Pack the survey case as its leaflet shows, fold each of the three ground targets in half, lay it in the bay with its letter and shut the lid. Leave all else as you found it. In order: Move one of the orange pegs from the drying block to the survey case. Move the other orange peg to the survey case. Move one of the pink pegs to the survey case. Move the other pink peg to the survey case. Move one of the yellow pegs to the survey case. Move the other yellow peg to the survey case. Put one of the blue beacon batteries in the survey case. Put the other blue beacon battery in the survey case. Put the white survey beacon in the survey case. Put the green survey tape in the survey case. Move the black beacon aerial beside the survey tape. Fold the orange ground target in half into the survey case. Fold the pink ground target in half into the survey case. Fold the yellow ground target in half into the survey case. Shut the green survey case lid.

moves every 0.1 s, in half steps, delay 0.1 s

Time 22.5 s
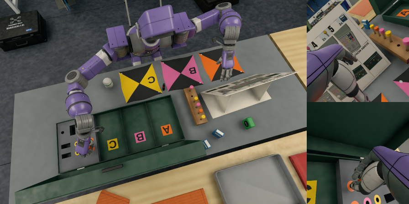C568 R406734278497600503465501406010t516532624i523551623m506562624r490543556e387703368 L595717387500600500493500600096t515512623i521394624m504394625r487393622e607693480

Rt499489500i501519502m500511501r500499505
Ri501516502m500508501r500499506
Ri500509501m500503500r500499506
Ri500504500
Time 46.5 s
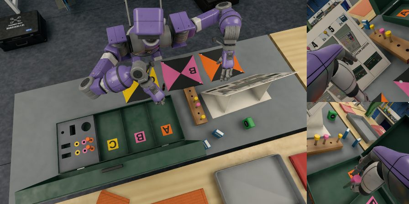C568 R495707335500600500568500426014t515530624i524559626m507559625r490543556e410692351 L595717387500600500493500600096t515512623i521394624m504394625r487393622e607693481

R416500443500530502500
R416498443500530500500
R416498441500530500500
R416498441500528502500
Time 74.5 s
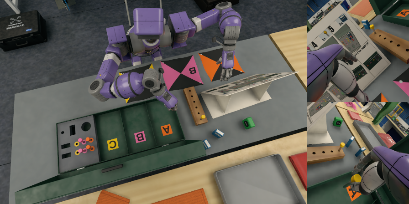C568 R513707329500600500578500438014t515531624i525560626m506560625r489543556e425691346 L595717387500600500493500600096t515512623i521394624m504394625r487393622e607693481

R406496455502532500500e435496524
R404496455500532502500e439498526
R406496457500530502500e445502526
R406498457500530502500e447502528
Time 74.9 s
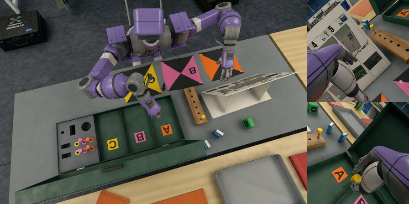C568 R493707319500600500562500421014t515531624i525560626m506560625r489543556e411691351 L595717387500600500493500600096t515512623i521394624m504394625r487393622e607693481

R404500455500532500500e449504530
R400498456500532500500e451502532
R402498459500532500500
R404498459500532502500
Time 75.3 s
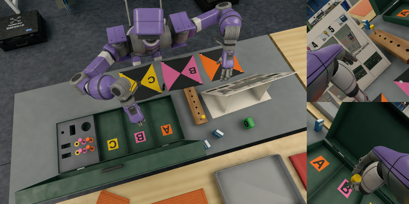C568 R470706309500600500540500408014t515531624i525560626m506560625r489543556e397692359 L595716387500600500493500600096t515512623i521394624m504394625r487393622e607692481

R409500461500530502500
R406500459500530502500
R404498459500532500500
R404496459498532500500
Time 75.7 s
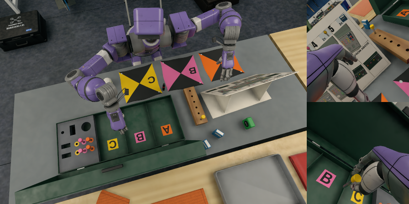C568 R450706300500600501519501402013t515531624i525560626m506560625r489543556e391693364 L595717387500600500493500600096t515512623i521394624m504394625r487393622e607693481

R407498461498530500500e481494519
R404498459500530502500t503515496i497490497
R402500459500530502500
R403502462500526500500
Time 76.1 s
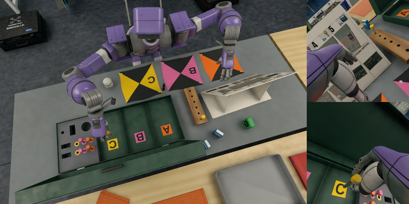C568 R430705292500600501496501400014t516531624i525560626m506560625r489543556e388692367 L595716387500600500493500600096t515512623i521394624m504394625r487393622e606692481

R401502462498522500500
R405502463498518500500
R407504465500516502500
R405502465500518502500
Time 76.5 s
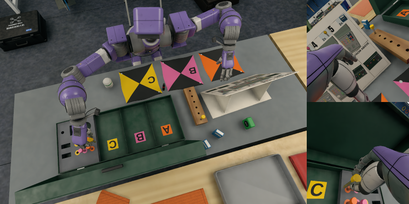C568 R410706284501600501481501402014t517531625i524560626m506559625r489543556e387693368 L595717387500600500493500600096t515512623i521394624m504394625r487393622e606692481

R403498465498518502500e504488494
R409504467498516502500e508488494
R411516469498516500500
R435536476498512500500
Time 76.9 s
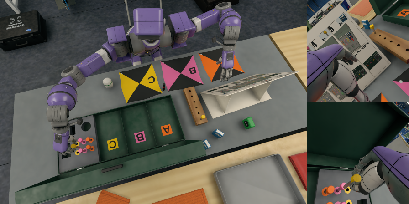C568 R390707277500600501469501405014t517531625i524560626m506559625r489543556e389691366 L595717387500600500493500600096t515512623i521394624m504394625r487393622e607693481

R468558489
R492560496t500515495
R500548500t500510497i498491497m500497499
R502528500
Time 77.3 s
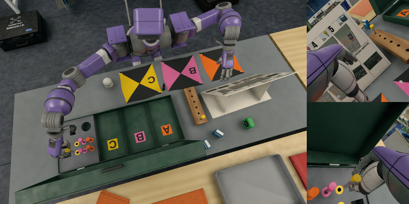C568 R383718274500600500465500406014t516531625i524560626m506559625r489543556e387695368 L595717387500600500493500600096t515512623i521394624m504394625r487393622e607693481

hold
hold
hold
R500506502
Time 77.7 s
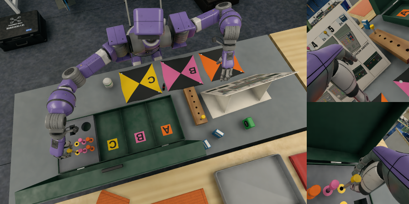C568 R383720274500600500465500406014t516530625i524560626m506559625r489543556e386696368 L595717387500600500493500600096t515512623i521394624m504394625r487393622e607693481

R500512502
R500518500498500498500
R502522500
R500526502
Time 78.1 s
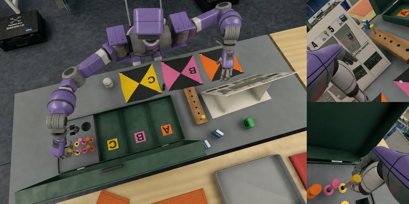C568 R383723275501600499465499406014t516530625i524560626m506559625r489543556e385697369 L595717387500600500493500600096t515512623i521394624m504394625r487393622e607693481

R498526502
R498526500
R500526498
R500524498
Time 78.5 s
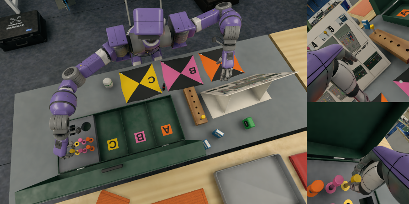C568 R383729275501600499465499406014t516530625i524560626m506559625r489543556e384700371 L595717387500600500493500600096t515512623i521394624m504394625r487393622e607693481

R500524498
R500518498
R500514498
Rt500512497
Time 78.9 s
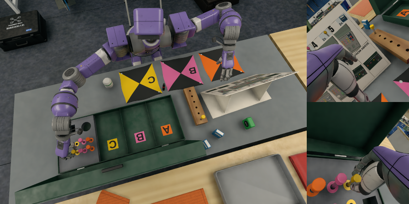C568 R383733274501600499465499406014t516530624i524560626m506559625r489543556e384701371 L595717387500600500493500600096t515512623i521394624m504394625r487393622e607693481

R498508500500500500500t500513496i498491497
Rt501515496i498490497m500496499
Rt501515495m500495498
Rt501511497i498492498m500496499
Rt500504499i499497499m500499499
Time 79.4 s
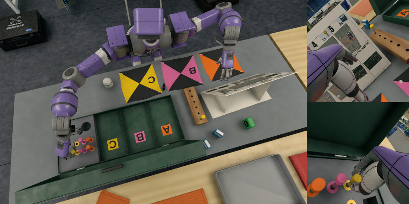C568 R383733274501600498465499406014t516531624i525560626m506559625r489543556e384701371 L595717387500600500493500600096t515512623i521394624m504394625r487393622e607693481

Rt500499500i500501500m500501500
Rt500499500i500502500m500502500
Rt500498500i500502500m500502500
Rt500498500i500502500m500503500
Rt500495500i500507499m500507500r500499502
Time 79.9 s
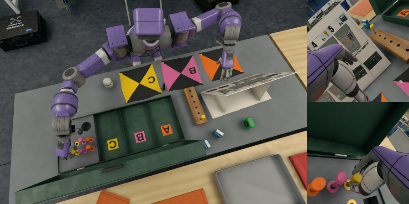C568 R383734274501600499465499406018t515528624i525562626m506561625r489543556e384701371 L595717387500600500493500600096t515512623i521394624m504394625r487393622e607693481

R500500500t500490500i499512499m500511500r500499505
Rt500493500i499509499r501499505
Rt500497500i499505500m500506500r501499506
Rr500499505
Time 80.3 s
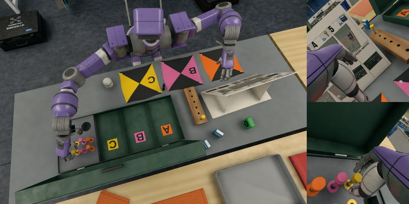C568 R383734274501600499465499406036t515520624i524572625m506571625r490542560e384701371 L595717387500600500493500600096t515512623i521394624m504394625r487393622e607693481

Rr500499504
hold
hold
R500498500t500499500
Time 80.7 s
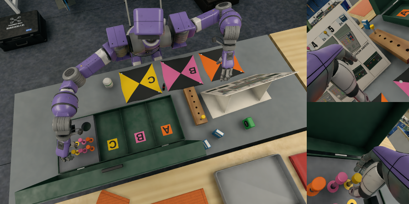C568 R383734274501600499465499406038t515520624i524574625m506574625r490540565e384701371 L595717387500600500493500600096t515512623i521394624m504394625r487393622e607693481

R500488500i500501500m500501500
R500472502
R502450502e504478494
R506436504500498500500
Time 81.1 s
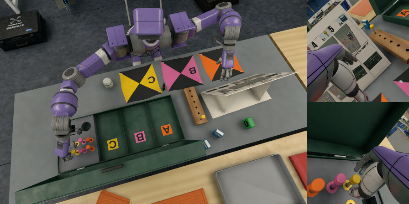C568 R383730275501600499465499406040t515520624i524574625m506574625r490540566e384699371 L595717387500600500493500600096t515512623i521394624m504394625r487393622e607693481

R530434513500490500500
R561446524502482502500
R583462533502474502500
R593476537502470502500
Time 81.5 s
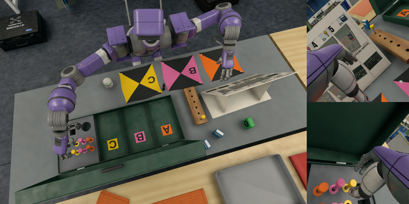C568 R392717278500600499474499403040t515520624i524575625m506575625r490540566e384696371 L595716387500600500493500600096t515512623i521394624m504394625r487393622e607693480

R597488538502468500500
R599492536502470500500
R603498532502470500500e504496496
R603502526502470500500e510496488
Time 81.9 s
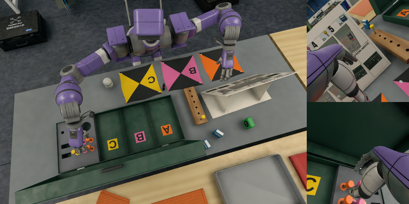C568 R412714286499600499496499400040t515520624i524575625m506575625r490540566e383696372 L595717387500600500493500600096t515512623i521394624m504394625r487393622e607693480

R607506524502470498500e513498484
R605508522502472498500
R607502520500470498500
R607502520502470500500
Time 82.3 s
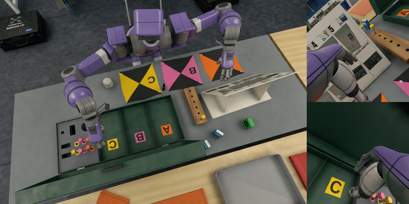C568 R434715291499600500517500401040t515520624i524575625m506575625r490540566e387696368 L595716387500600500493500600096t515512623i521394624m504394625r487393622e607694480

R603502520500470500500
R601502520500472498500
R601502522500472498500e537496469
R603500522502472500500e543494466
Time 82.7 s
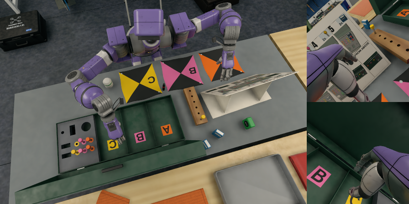C568 R456715295500600500537500407040t515520624i524575625m506575625r490540566e394697361 L595717387500600500493500600096t515512623i521394624m504394625r487393622e607693480

R605500524500470500500e547496466
R603502522500472500500e551500466
R605504524500470498500e555500466
R607506524500470498500e559500466
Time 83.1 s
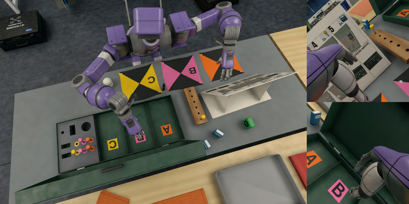C568 R477716300499600500556500417040t515520624i524575625m506575625r490540566e405696354 L595717387500600500493500600096t515512623i521394624m504394625r487393622e607692481

R601504524500472500500
R599502524500472500500
R601500522500472498500
R603500522500470498500
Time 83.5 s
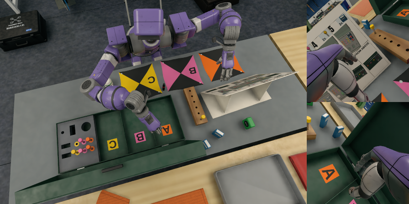C568 R499716306499600500572500431040t515520624i524575625m506575625r490540566e419696347 L595716387500600500493500600096t515512623i521394624m504394625r487393622e607693480

R603502520500472500500
R603502520500472500500e581492483
R603504522500472500500e582492489
R605504524498470498500e584494493
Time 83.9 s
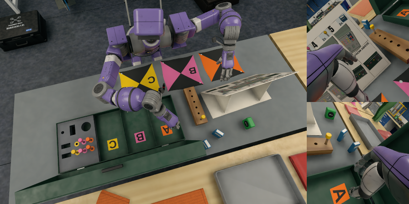C568 R521717310499600500585501447040t515520624i524575625m506575625r490540566e436695344 L595717387500600500493500600096t515512623i521394624m504394625r487393622e607693480

R603504524500472498500
R603504524500474500500
R603508522500478500500
R603518522498480498500
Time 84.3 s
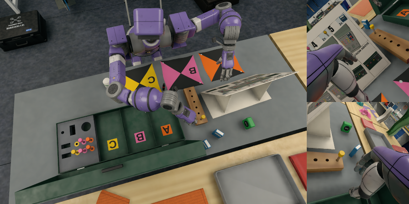C568 R540717315499600501593501463040t515520624i524575625m506575625r490540566e451694344 L595717387500600500493500600096t515512623i521394624m504394625r487393622e607693481

R603522520498484498500
R595526519498488498500e587490525
R564540512500492500500e553488520
R534554505e520498509
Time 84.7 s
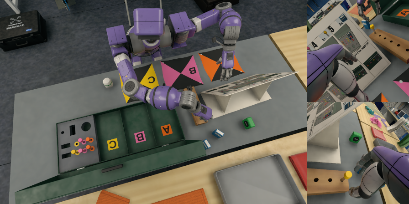C568 R561722319499600500597501475040t515520624i524575625m506575625r490540566e471694349 L595717387500600500493500600096t515512623i521394624m504394625r487393622e607693481

R512552498498498498500e498504498
R502538498e490502496
R498520500e492500496
hold
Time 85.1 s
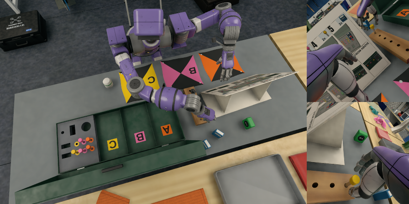C568 R565732320499600500597501477040t515520624i524575625m506575625r490540566e473694349 L595717387500600500493500600096t515512623i521394624m504394625r487393622e607693480

hold
hold
Rt500503500i500497500m500498500
Rt500505500i500495500m500496500
Rt500505500i500495500m500496500
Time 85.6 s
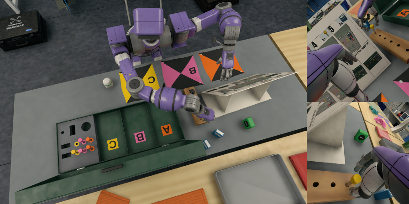C568 R565732320500600500597500477037t515521624i524573625m506574625r490540566e473693349 L595717387500600500493500600096t515512623i521394624m504394625r487393622e607693481

Rt500505500i500495500m500496500
Rt500504500i500495500m500496500
Rt500504500i500495500m500496500
Rt500504500i500495500m500496500
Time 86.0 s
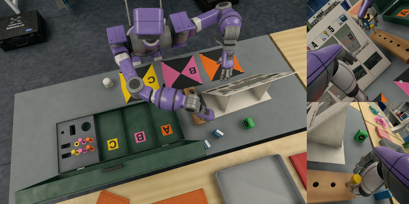C568 R565732320500600500597500477027t515526625i524567625m506569625r490540566e473693349 L595717387500600500493500600096t515512623i521394624m504394625r487393622e607693481

Rt500505500i500495500m500496500
Ri500495500m500496500
Rt499500500i500499500m500496500
Rm500496500
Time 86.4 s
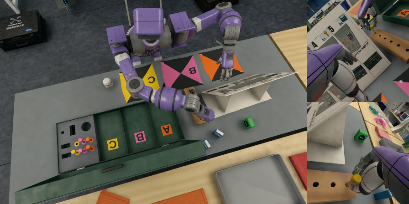C568 R565732320500600500597500477018t515530625i524562626m506564625r490540566e473693349 L595717387500600500493500600096t515512623i521394624m504394625r487393622e607693481

Rm500495500
Rm500495500
Rt501504499i500498499m500500499
Rt501509498i499496499m500500499r500500499
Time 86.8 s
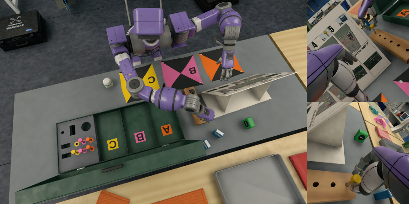C568 R565732320500600500597500477017t515529625i524562626m506558625r490540566e473693349 L595717387500600500493500600096t515512623i521394624m504394625r487393622e607693481

R500498500t501510498i499496499m500499499r500500497
R500488500t501510498i499495499m500497499e500486502
R500472500t501509497i499493498m500496498r500500497e500470504
R500452500r500500497e506462506
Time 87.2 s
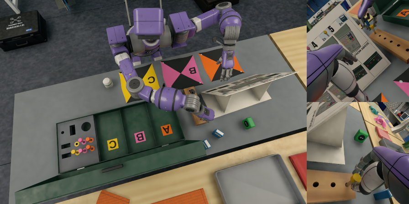C568 R565731320500600499597500477014t515532624i524563626m506560625r490540563e473690350 L595716387500600500493500600096t515512623i521394624m504394625r487393622e607692481

R496438500502502500500t501509497
R476428501500506500500i499493498r500500497
R448432502500512500500t501510498
R424448505500516500500t501511497i499492498r500501497
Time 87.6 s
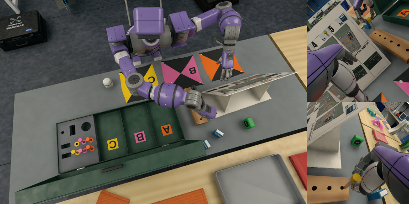C568 R563720320500600500597500475014t515532624i524562626m507559624r490540560e471685350 L595717387500600500493500600096t515512623i521394624m504394625r487393622e607692481

R410466507502518500500t502513497m499496499
R402472510500520500500t502514496i498491497m499495498
R396474508500522500500t502513496r500501499
R394480500502526502500
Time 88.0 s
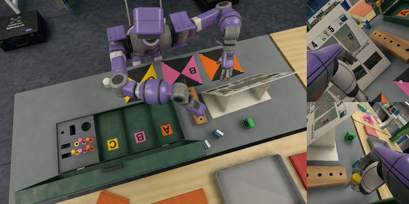C568 R543710322500600499592499461013t514532624i524562626m506558624r490541557e446679346 L595717387500600500493500600096t515512623i521394624m504394625r487393622e607692481

R396490490502528502500m500496499r500501499e406490507
R393494484502530502500e406490513
R397496482502530500500e415494517
R399496482502532500500e419496521
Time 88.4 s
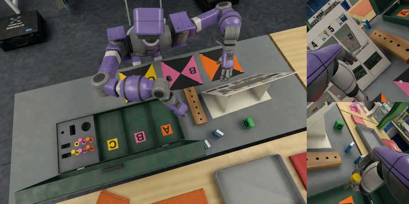C568 R521708319500600500582500443013t514532624i524562626m506558625r490542556e427677348 L595717387500600500493500600096t515512623i521394624m504394625r487393622e607693481

R397496482500532502500
R401496484500530502500
R401500482500530502500
R399500482500532500500
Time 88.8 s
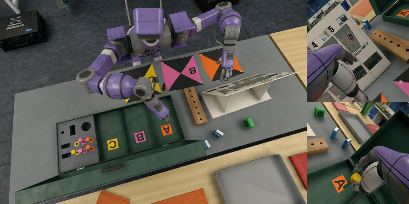C568 R499707315500600500567500426013t514532624i524562626m506558625r490542556e411678354 L595717387500600500493500600096t515512623i521394624m504394625r487393622e607693481

R399498482500532500500e435504536
R397498482502532502500e439504538
R397500482502530502500e443508538
R395500482500532502500e445512538
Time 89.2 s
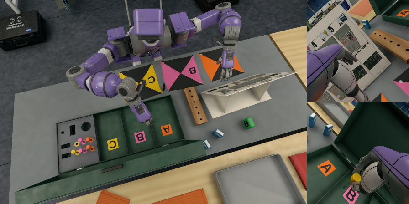C568 R478707311500600500548500412013t514532624i524562626m506558625r490542556e397680362 L595717387500600500493500600096t515512623i521394624m504394625r487393622e607693480

R399498482500532500500e451512538
R399498482500530500500e455512538
R397498482500530502500
R397498482500532502500
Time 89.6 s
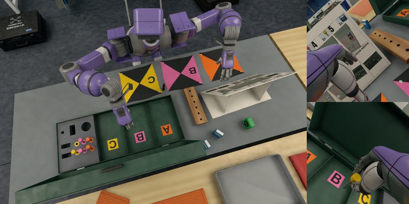C568 R456707308500600500527500404013t514532624i524562626m506558625r490542556e387683370 L595716387500600500493500600096t515512623i521394624m504394625r487393622e607692481

R399500482500532502500
R395496480500532500500
R395496480500532500500
R395498480500530500500
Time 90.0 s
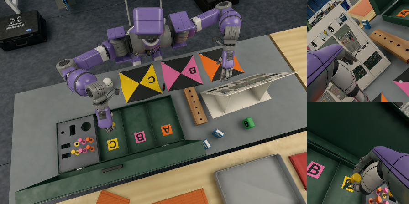C568 R438706304500600500507500400013t514532624i524562626m506558625r490542556e382685375 L595717387500600500493500600096t515512623i521394624m504394625r487393622e607692481

R403500477500526502500
R401502474500524502500
R403500469500520502500e491502516
R399500468500518500500e492498512
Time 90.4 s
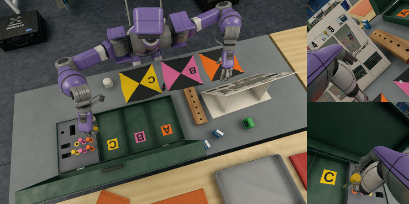C568 R417706299500600500488500401013t514532624i524562626m506558625r490542556e379688379 L595717387500600500493500600096t515512623i521394624m504394625r487393622e607692481

R399498468500516500500
R403500469500516502500
R403504469498518502500
R411516467498518502500i498490496m500497498r500501500
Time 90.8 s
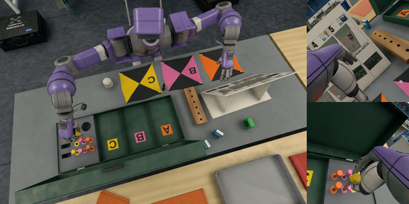C568 R393706292500600501474501404013t514532624i524562626m506558625r490542556e378688380 L595717387500600500493500600096t515512623i521394624m504394625r487393622e607692481

R423530469498514502500
R453550480498508500500
R482562491
R498556498
